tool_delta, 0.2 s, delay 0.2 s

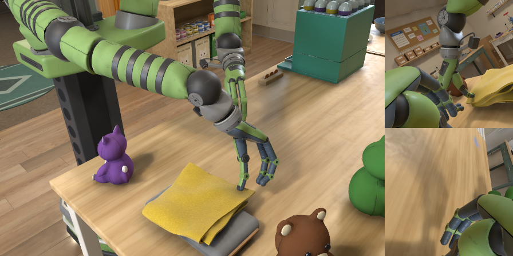R 101 553 646, 3 92 -39, 91 13 38, 38, tips 15 14 146, 23 68 144, 6 68 143. L 93 497 846, 6 84 -54, -8 55 83, 39, tips 15 -14 146, 23 -68 144, 6 -68 144. Camera 613, -3 53 85, 100 6 0

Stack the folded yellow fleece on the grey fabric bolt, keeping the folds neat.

R495496490500503508506t500494499i500506500m500506500 L500500500500500500499t500500500i500500500m500499500
